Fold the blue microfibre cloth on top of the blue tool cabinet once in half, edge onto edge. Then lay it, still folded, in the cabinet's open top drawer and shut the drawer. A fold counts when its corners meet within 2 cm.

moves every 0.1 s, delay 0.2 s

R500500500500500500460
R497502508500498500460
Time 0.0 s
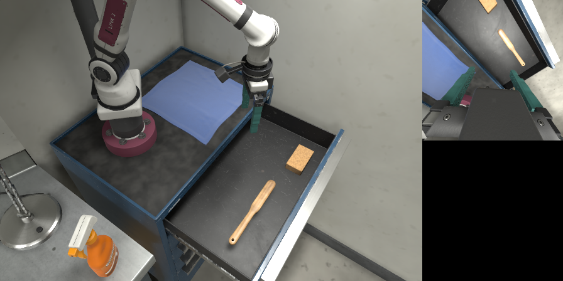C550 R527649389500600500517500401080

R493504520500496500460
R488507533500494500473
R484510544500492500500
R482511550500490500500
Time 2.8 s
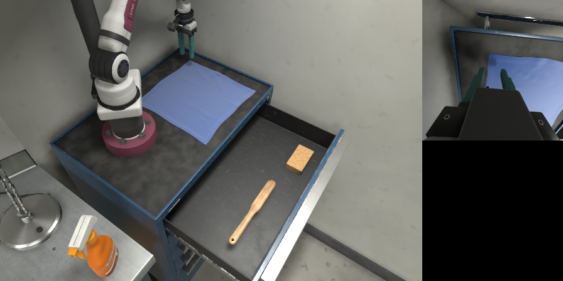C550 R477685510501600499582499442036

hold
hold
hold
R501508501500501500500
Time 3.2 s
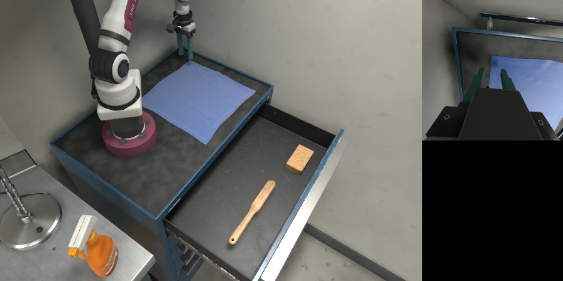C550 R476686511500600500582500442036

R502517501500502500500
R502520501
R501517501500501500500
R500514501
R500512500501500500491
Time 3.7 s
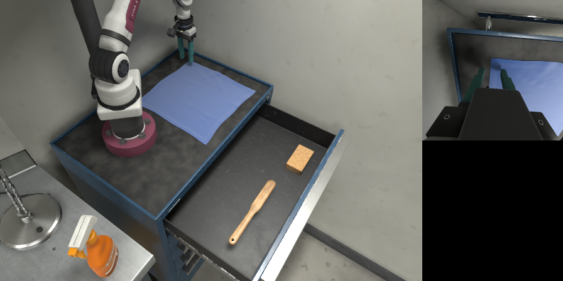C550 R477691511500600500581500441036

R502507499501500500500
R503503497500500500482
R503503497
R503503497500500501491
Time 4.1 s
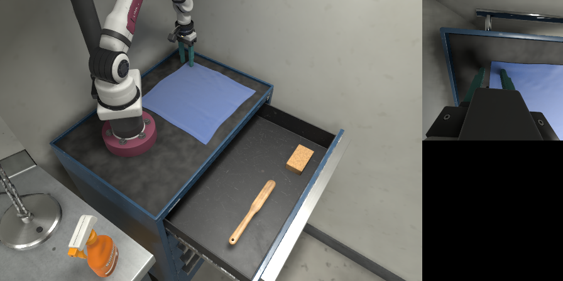C550 R477696512500600500580500440028

R504503496500500501491
R504503496500500500495
R504503496
R504503497
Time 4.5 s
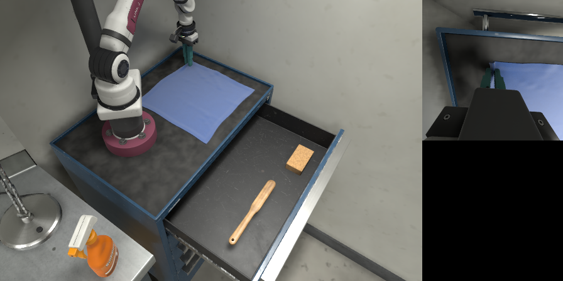C550 R479696511500600500580500440008

hold
R501503498
hold
hold
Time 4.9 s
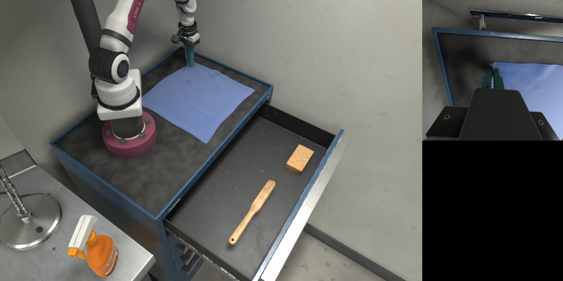C550 R480696510500600500580500440004

R505490495
R511477491
R517463488500500501500
R521457485500500501500
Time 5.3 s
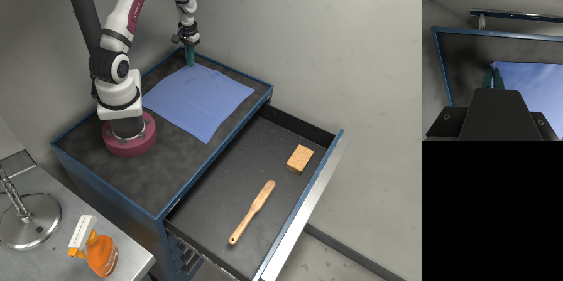C550 R481694509500600500580500441004

R526458481501500503500
R530463477502500505500
R534469474504501507500
R537474472505500508500
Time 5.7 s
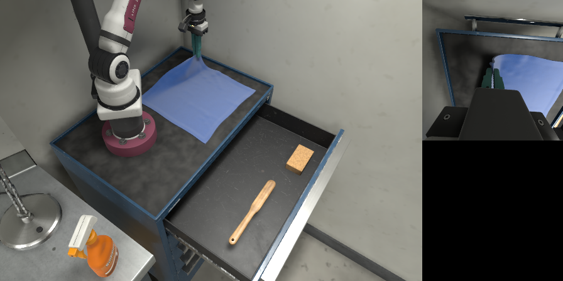C550 R489678503498600502580503441004

R539479471506500509500
R539484470506500509500
R539495470507500510500
R539507470508500510500
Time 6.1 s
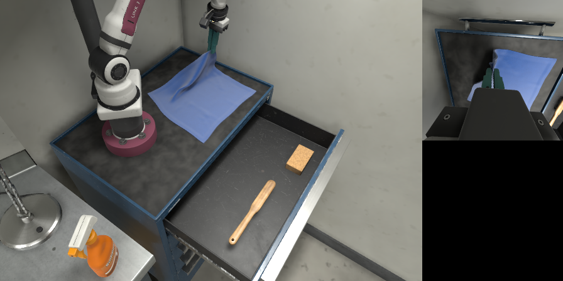C550 R504667492487599510579516441004

R538517471508500510500
R536523473508500510500
R530522477506500509500
R523516482505501506500
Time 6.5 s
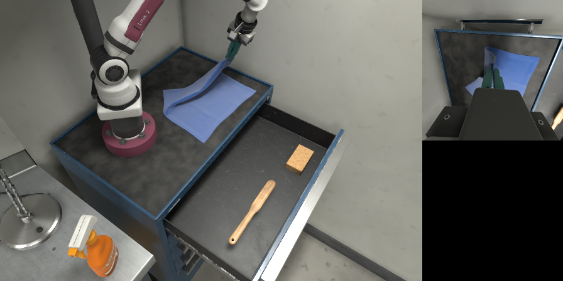C550 R519668480473594520575534444004

R513509490503501503500
hold
hold
R500500500
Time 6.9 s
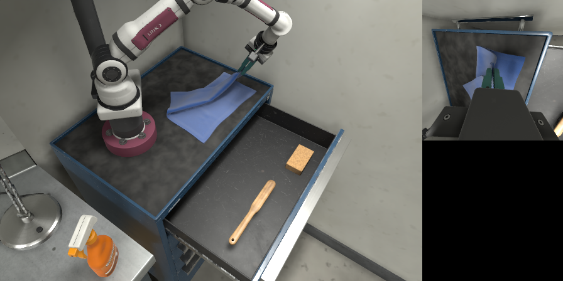C550 R529675472464589527571546447004

hold
hold
R505508499
R510517498
R514524497
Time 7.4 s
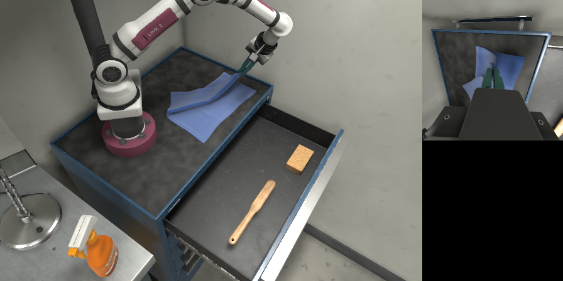C550 R529676472464589527571545446004

R514526496
R512525496
R509521497
R506518497
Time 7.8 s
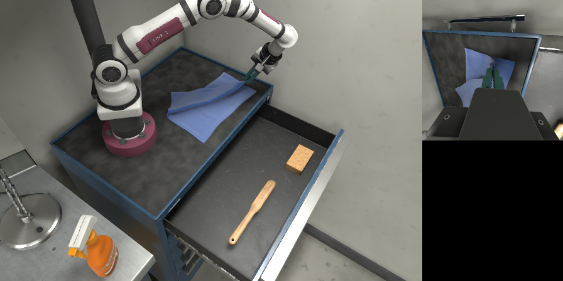C550 R535685471463589527571546447004

R505516497500500500514
R504510497
hold
R501500499
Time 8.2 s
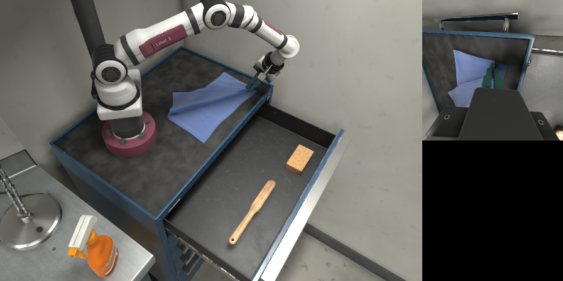C550 R537693470463589527571546447005

hold
hold
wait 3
R502487496
R501473492500500499518
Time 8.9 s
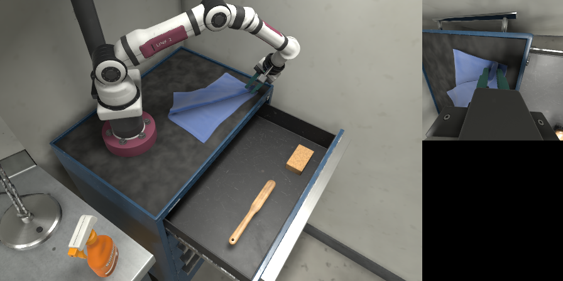C550 R538693469463589527571546447018

R490463490499502499500
R477462490497505499500
R469473495495510499500
R466487500493515498500
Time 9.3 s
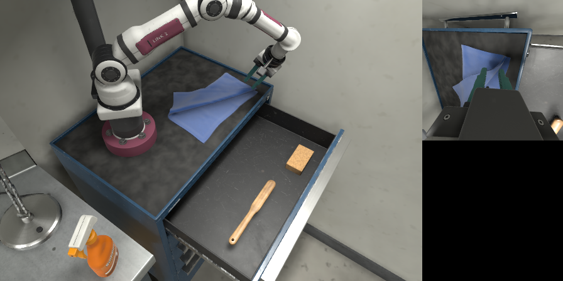C550 R535682466465590527571544445034

R466497503492517498500
R467499503492518498500
R467500504492518498500
R468500504492518498500
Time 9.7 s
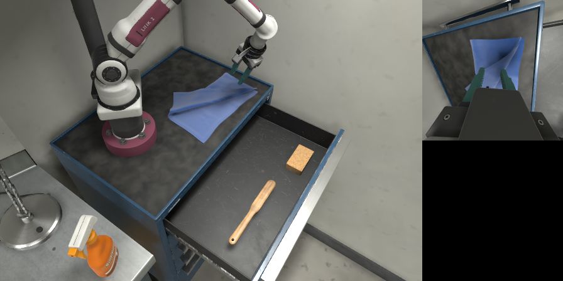C550 R522677466475593525559535427036

R468500503492517497500
R468500503492517497500
R468500503492518498500
R468500503492518498500
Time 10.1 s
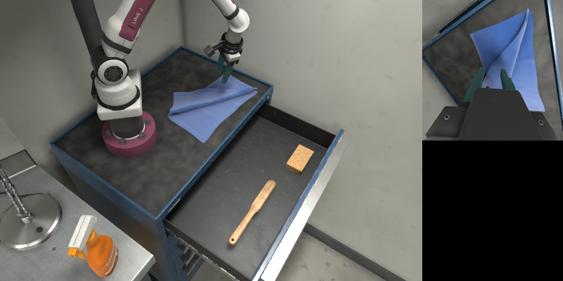C550 R509677467485597520539524411036

R468500503492518497500
R468500503492517497500
R467501503493518498500
R466502502493517498500
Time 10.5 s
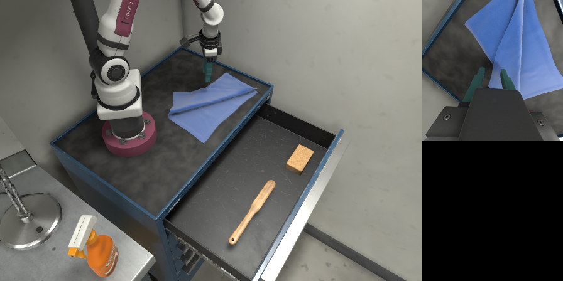C550 R496677469494599511515512402036

R462509500493515498500
R459517498495512498500
R463521497497507500500
R472519496
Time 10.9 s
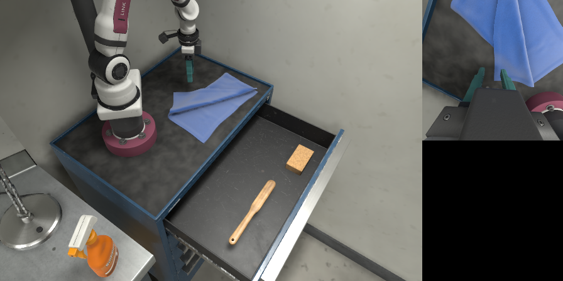C550 R481680469500600501493501400036

R484511498
R494504499
hold
hold
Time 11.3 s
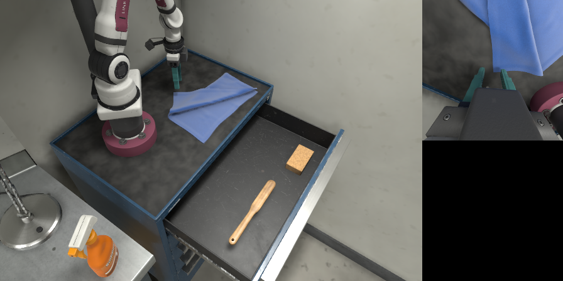C550 R471686468500600500489500401036

R502509498500496500500
R503517495500491500500
R503520495500491500500
R503517496500493500500
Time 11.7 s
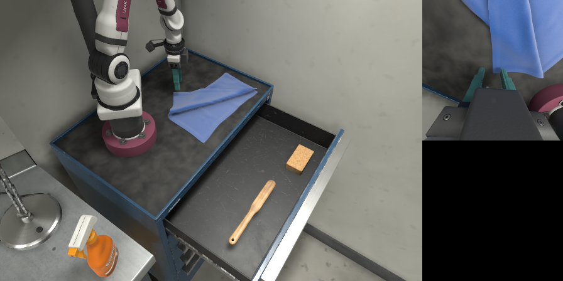C550 R472688467500600500493500400036

R502514498
R501512499500498500491
R500507498
R500503496501500500482
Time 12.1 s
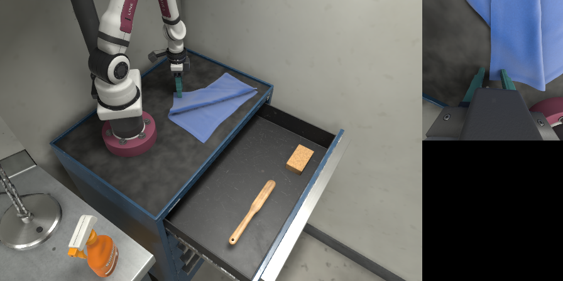C550 R473695466500600500501500400036

R500503495
R500502496501500499490
R500502495500500500491
R500503496500500500495
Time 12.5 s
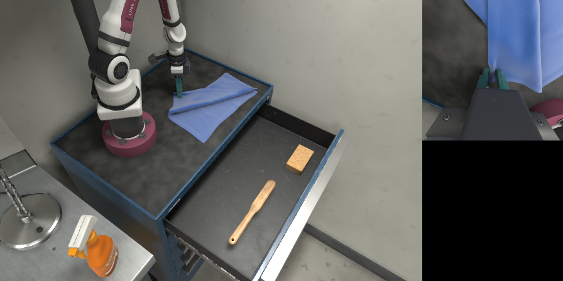C550 R473696464500600500501500400011

R500503495
R500502495
R500502496
hold
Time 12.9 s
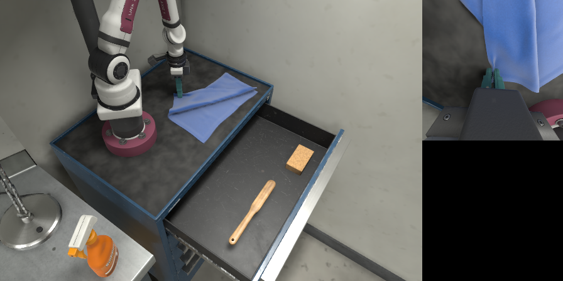C550 R473696463500600500502500400005

R499502499500500500490
hold
hold
R505491496
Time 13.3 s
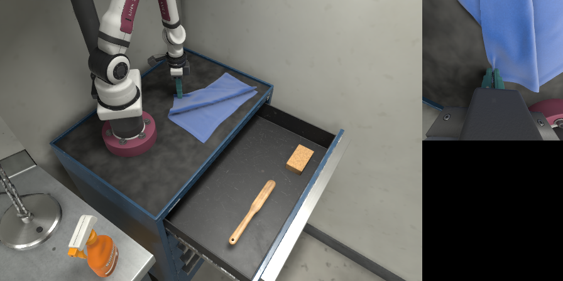C550 R473696462500600500502500400004

R511479491
R518467487500499500500
R521462483501497501500
R522464480503492502500
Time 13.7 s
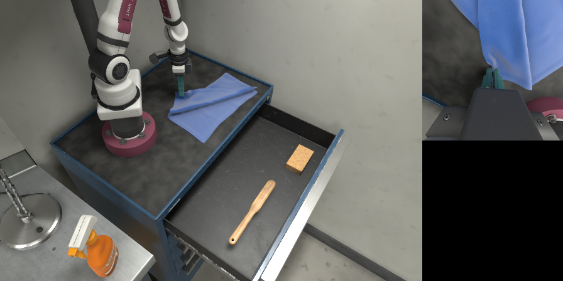C550 R476690460500600501502501400004

R521470478505487503500
R519478478506484504500
R516484480507484504500
R514488481507484504500
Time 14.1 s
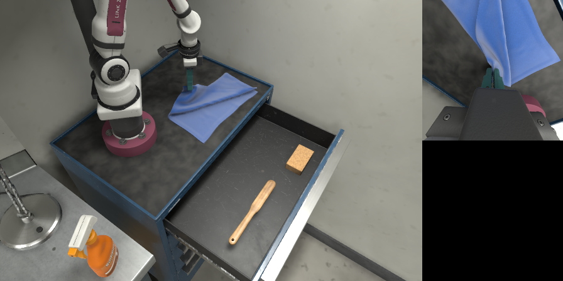C550 R484676452495600508515508401004

R514489481508484504500
R513490481508483504500
R512492480508483504500
R511496479508483504500
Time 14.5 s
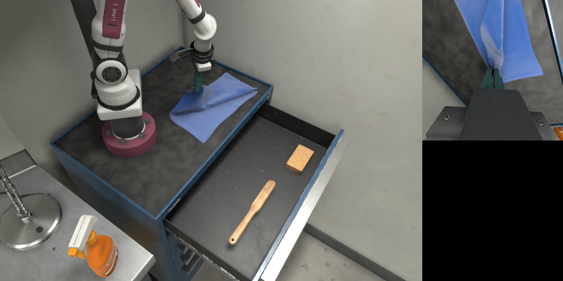C550 R490671444486597518535522409004

R509499477508484504500
R508504475507484504500
R507508474507483504500
R506512473507483504500
